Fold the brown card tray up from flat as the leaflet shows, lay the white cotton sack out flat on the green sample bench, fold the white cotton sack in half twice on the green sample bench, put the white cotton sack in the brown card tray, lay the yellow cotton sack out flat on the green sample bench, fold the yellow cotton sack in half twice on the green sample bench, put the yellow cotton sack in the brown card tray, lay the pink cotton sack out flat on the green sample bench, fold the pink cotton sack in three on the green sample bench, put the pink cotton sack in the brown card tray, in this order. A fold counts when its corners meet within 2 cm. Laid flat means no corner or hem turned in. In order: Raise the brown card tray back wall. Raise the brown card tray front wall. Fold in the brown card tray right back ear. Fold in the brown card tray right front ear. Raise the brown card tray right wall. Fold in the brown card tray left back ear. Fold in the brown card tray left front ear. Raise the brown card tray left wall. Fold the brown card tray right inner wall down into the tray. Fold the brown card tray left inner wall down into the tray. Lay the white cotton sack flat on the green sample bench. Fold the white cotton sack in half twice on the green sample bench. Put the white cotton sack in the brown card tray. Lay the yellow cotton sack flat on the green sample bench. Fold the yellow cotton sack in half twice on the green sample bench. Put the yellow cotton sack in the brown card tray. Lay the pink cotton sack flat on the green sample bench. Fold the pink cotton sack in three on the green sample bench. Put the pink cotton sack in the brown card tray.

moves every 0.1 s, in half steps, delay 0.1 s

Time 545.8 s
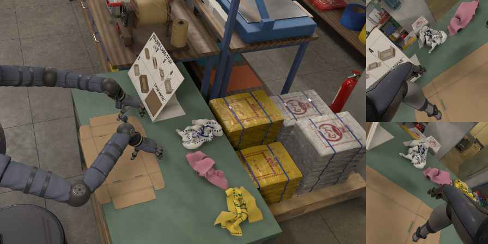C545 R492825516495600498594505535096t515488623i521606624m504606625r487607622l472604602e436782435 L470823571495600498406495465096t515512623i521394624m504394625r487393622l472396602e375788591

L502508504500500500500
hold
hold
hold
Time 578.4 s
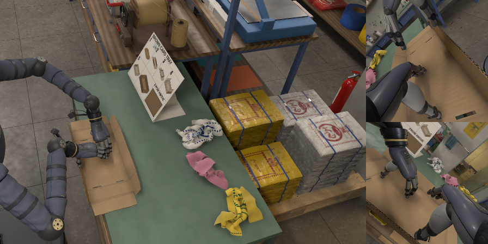C545 R433830510514599509584483552096t512492623i521605624m504606625r488607622l472605602e416808415 L435851543503600498456503590096t515512623i521394624m504393625r487393622l472396602e359786606

R504492500t502497500 Lm501505502
Rt502498500
Rt501498500
hold
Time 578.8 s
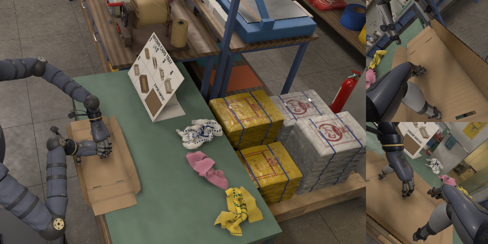C545 R433827509514599509584483552096t515488623i521605624m504606625r488607622l472605602e417807415 L435851543503600498456503590096t515512623i521394624m504393625r487393622l472396602e359786606

hold
hold
Lm501505501
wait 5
R526502494497502504500e509486491
R553504484495506507500e514476484
R582508476495508512500e516472478
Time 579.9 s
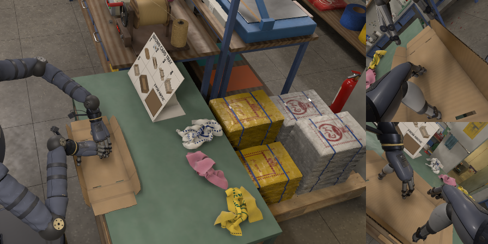C545 R435827508513599508584484552096t515488623i521605624m504606625r488607622l472605602e418805414 L434851543502600498456503590096t515512623i521394624m504393625r487393622l472396602e359786606

R601510469492510515500e517470480 Lm502505502
R611510466493512517500e520468486
R611510466492512515500
R608510465492512515500 Lm502506502
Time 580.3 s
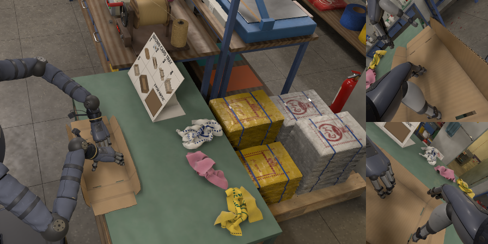C545 R454829502503600503589496546096t515488623i521605624m504606625r488607622l472605602e422799410 L435851543503600498456503590096t515512623i521394624m504393625r487393622l472396602e359786606

R601514469492512515500 Lt502496500
R576528477494508510500
R544544484496504506500 Lt502496501
R516556492 Lm501506503
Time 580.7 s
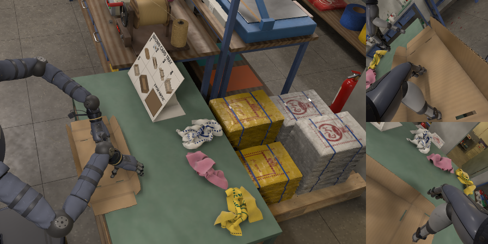C545 R473831495493600498592508539096t515488623i521605624m504606625r488607622l472605602e425795412 L435851543503600498456503590096t515512622i521394624m504393625r487393622l472396602e359786606

R497558495
R481540489
R471514483 Lt501495501
R461500484
